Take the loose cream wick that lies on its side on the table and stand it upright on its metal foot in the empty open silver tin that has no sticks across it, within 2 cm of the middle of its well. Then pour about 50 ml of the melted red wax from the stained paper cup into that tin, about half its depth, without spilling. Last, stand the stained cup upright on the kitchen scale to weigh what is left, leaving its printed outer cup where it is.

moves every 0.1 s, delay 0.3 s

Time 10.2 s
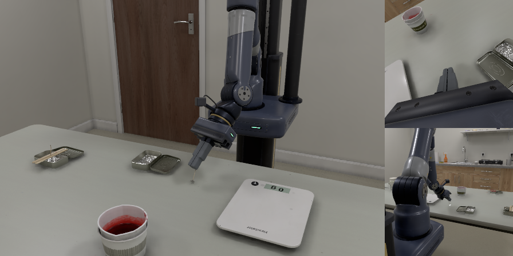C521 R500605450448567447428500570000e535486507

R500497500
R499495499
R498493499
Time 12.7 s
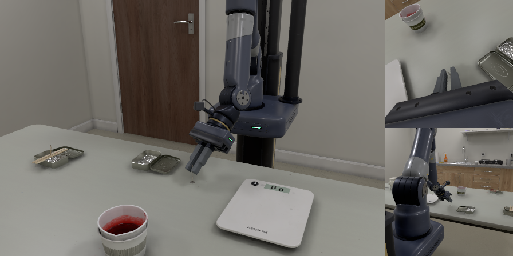C521 R499608449448567447428500570011e534488505

R499499501
R500499501500500500500
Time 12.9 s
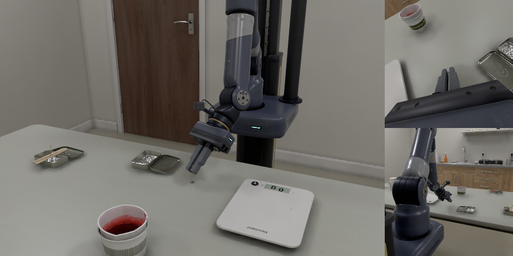C521 R499608449448567447428500570006e534488504

hold
R500495501
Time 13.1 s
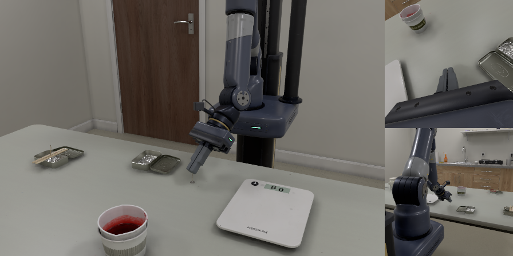C521 R499608449448567447428500570001e534488504

R500488501
R500484501
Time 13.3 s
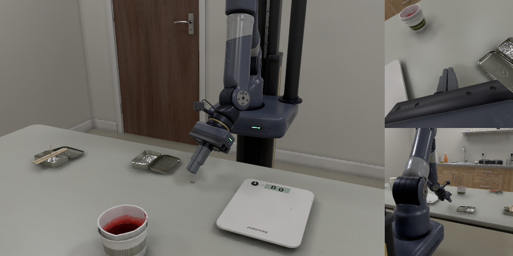C521 R499608449448567447428500570001e534488504

R500484501
R499488501
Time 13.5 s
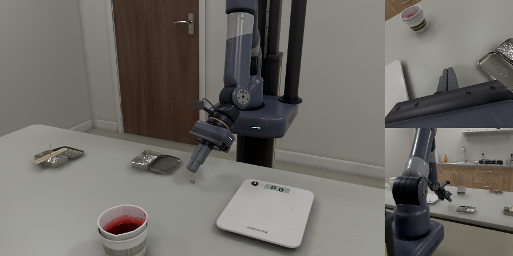C521 R499607449448567447428500570001e534487505

R499493501
hold
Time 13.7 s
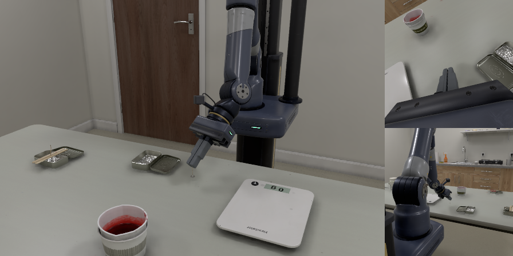C521 R499603449448567447428500570001e535485508

hold
hold
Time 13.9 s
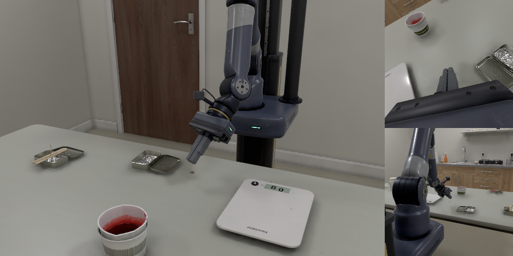C521 R499601449448567447428500570001e535483510

R495499505
R489498510
R481497518
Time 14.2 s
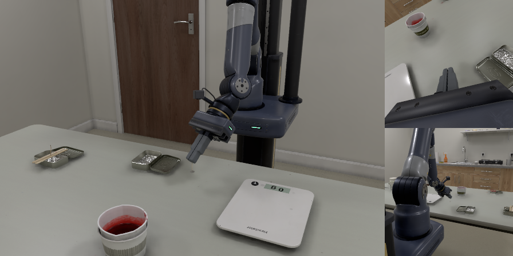C521 R499600449448567447428500570001e535482511

R473497524
R468498529
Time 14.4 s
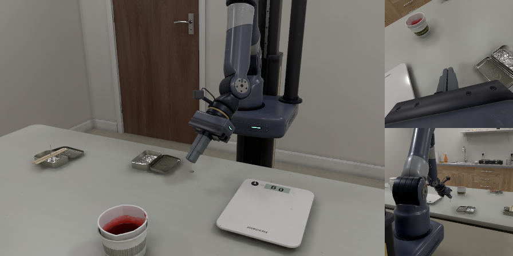C521 R498600450448567447428500570001e535482511

R466499531
R466500531
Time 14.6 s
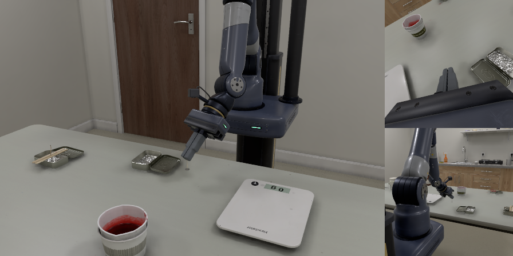C521 R494600453448567447428500570001e532481513

R468501529
R470502527
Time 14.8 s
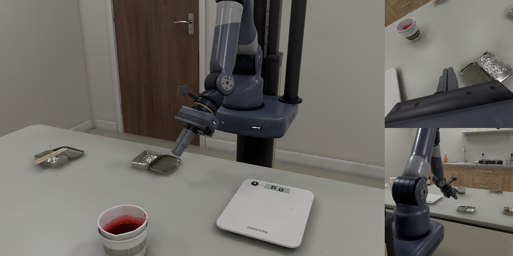C521 R487599459448567447428500570001e527480516

R473503526
R480502519
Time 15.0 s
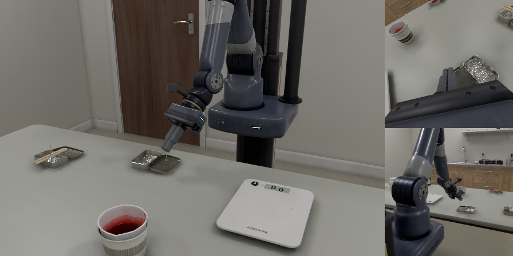C521 R479600466448567447428500570001e522480520

R488501512
R494501506
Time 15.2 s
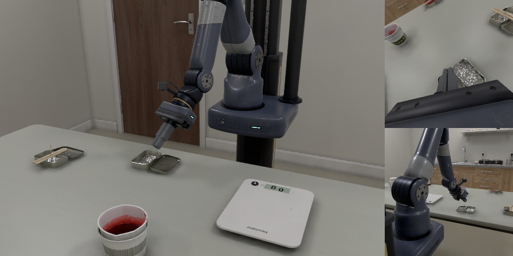C521 R472600472448567447428500570001e516480523

R497500502
hold
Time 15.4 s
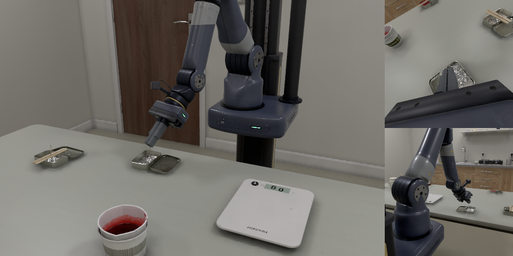C521 R468601476448567447428500570001e513480525

hold
hold
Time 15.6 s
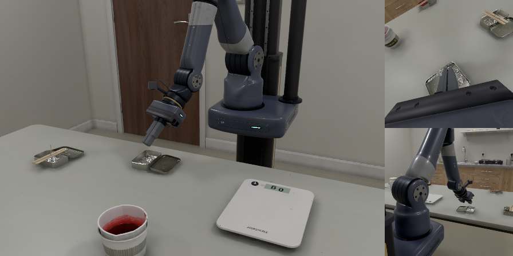C521 R466601477448567447428500570001e511480526

R500504501
R499508501
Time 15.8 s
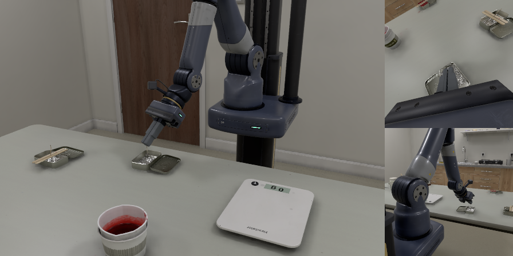C521 R466601477448567447428500570001e511480526

R499510501
R499511501
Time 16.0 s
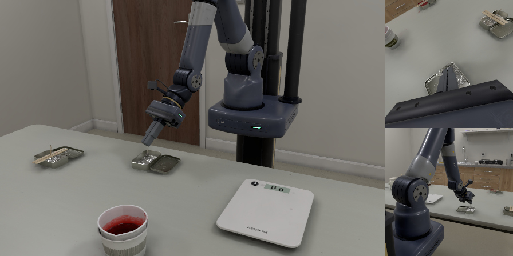C521 R466601477448567447428500570001e511480526

R499510500
R499508500500500500510
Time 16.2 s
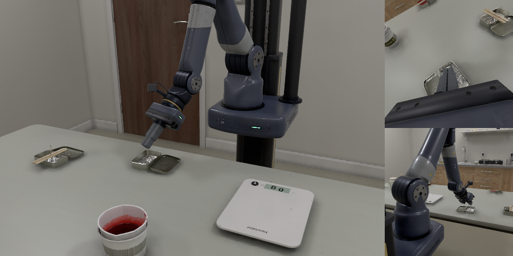C521 R465603477448567447428500570001e510482525

R499505501
hold
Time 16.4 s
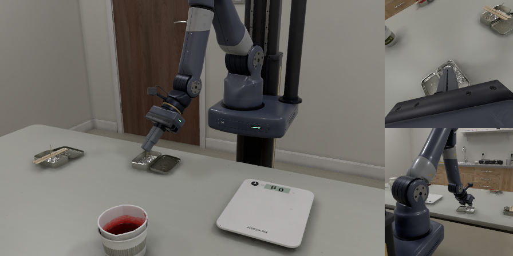C521 R465606478448567447428500570001e508484523

R500500501
hold
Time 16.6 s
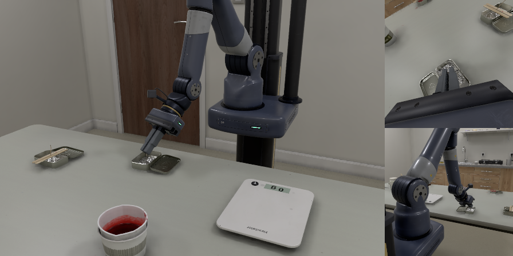C521 R465608477448567447428500570009e507485521

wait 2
R502491502
R504481504
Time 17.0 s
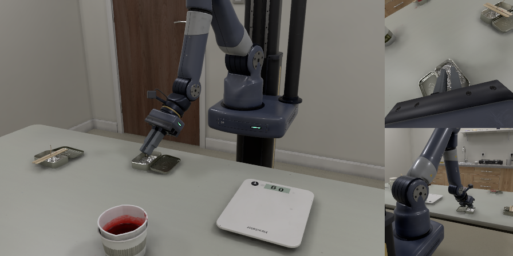C521 R465608478448567447428500570011e506486521

R505472502500499499500
R504469496500499499540
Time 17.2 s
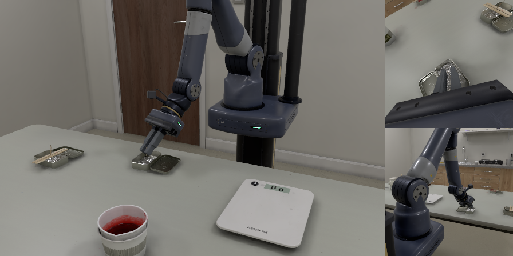C521 R465607478448567447428500570011e506486521

R496480477500498498540
R488493456501496496540
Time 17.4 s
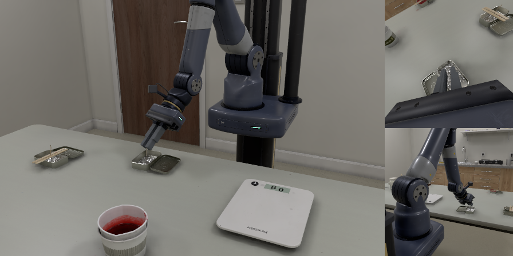C521 R466602478448567447428500570011e509482524

R484499445502495495540
R485498442502496496540
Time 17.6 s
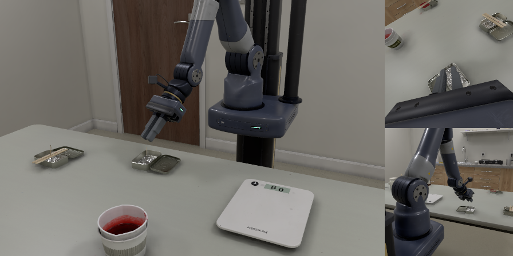C521 R467596476449567446427501569018e514477529

R488497443502496496540
R490496441502496496540
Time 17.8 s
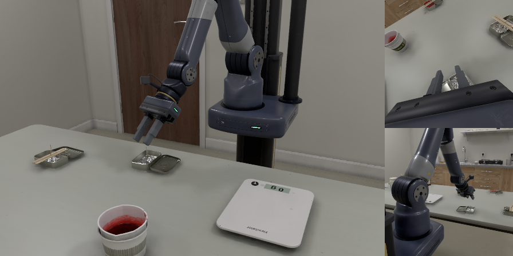C521 R463595465454570445425502566036e515478528

R492494442502496496540
R496493442503497497540
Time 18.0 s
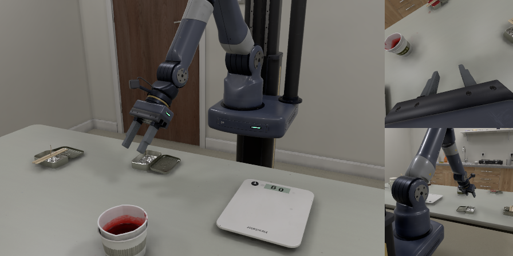C521 R460595452457572445423503564054e513481523

R498493441503497498533
R500493442504497498500
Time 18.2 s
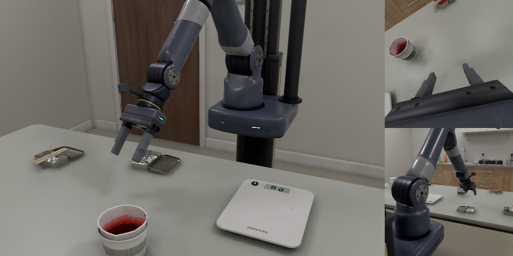C521 R458594439462574445421505562072e512485518

R504493443504498498500
R507493446504499498500
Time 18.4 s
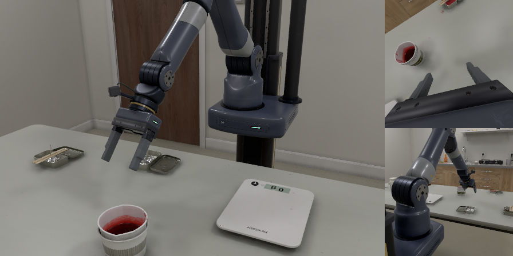C521 R458593426465577447420505560090e512489512

R511493450504499499500
R513493453504500499500
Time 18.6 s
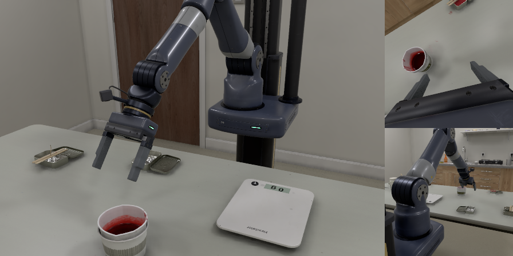C521 R458592413467579449419504559108e511495506

R516493459504501499500
R518496465503502500500
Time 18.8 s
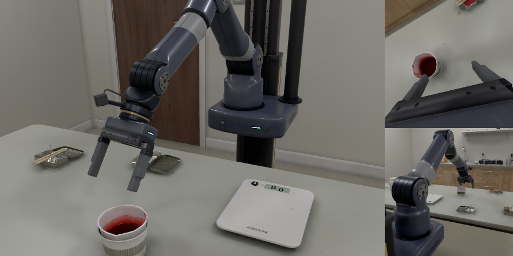C521 R460590401468582451419503558110e512502499

R514502477502502500500
R507509490
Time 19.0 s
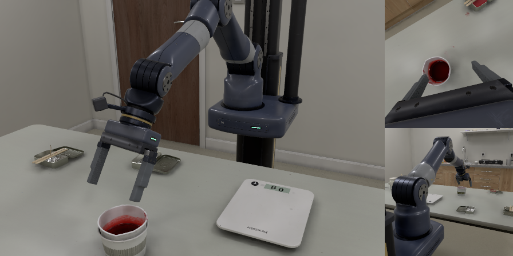C521 R463589391469584455419502559110e513509493

R502508497
hold
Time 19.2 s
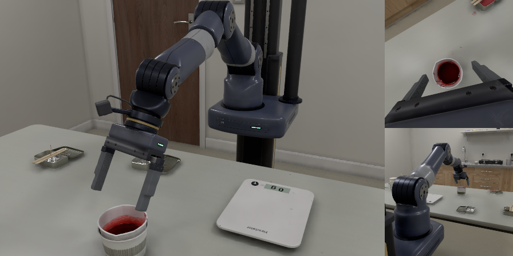C521 R468589384468585457420500560110e515517488

R500500500
hold
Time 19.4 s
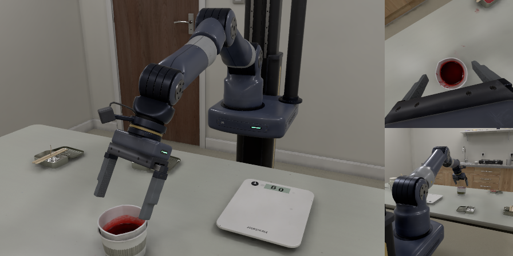C521 R469592383468585458420500560110e516522485

hold
hold
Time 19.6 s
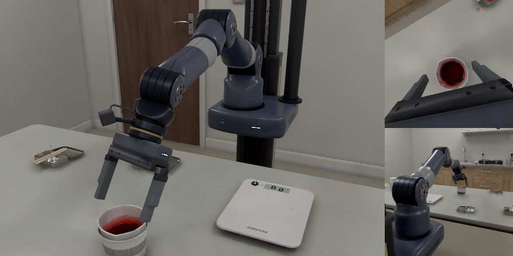C521 R469592383468585458420500560110e516523485

hold
R499505502
R499511502
R500514502
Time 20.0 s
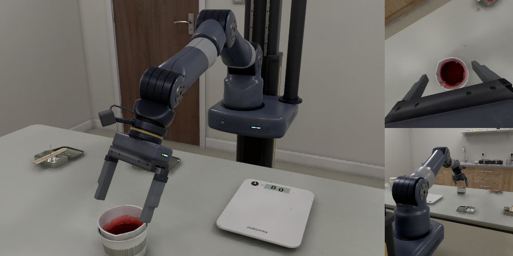C521 R469592383468585458420500560110e516523485

R500512502500500500464
R500507502
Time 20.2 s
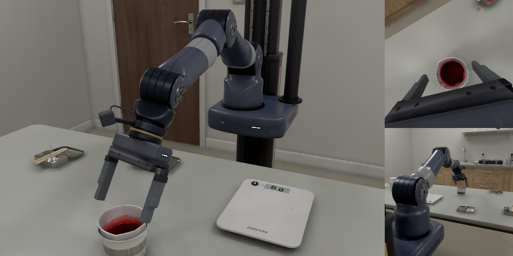C521 R469593383468585458420500560110e516523485

R500503502
hold
